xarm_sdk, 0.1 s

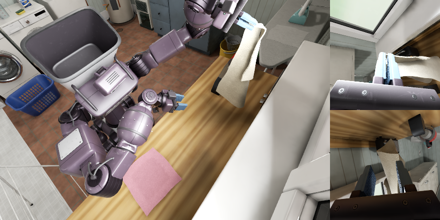R 594 157 200, 52 69 -50, -80 61 0, 43. L 740 314 539, 87 31 -39, -25 -41 -87, 3. Camera 879 -204 820, -43 37 -82, 76 64 -11
right.set_servo_cartesian([593.7, 156.7, 200.2, 180.0, 59.7, -127.4])
right.set_gripper_position(384)
left.set_servo_cartesian([740.5, 314.4, 539.5, -114.3, -16.3, -63.2])
left.set_gripper_position(30)

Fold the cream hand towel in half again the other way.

right.set_servo_cartesian([593.6, 156.7, 200.4, 180.0, 59.7, -127.4])
left.set_servo_cartesian([740.4, 314.4, 539.7, -114.1, -16.2, -63.2])
left.set_gripper_position(32)
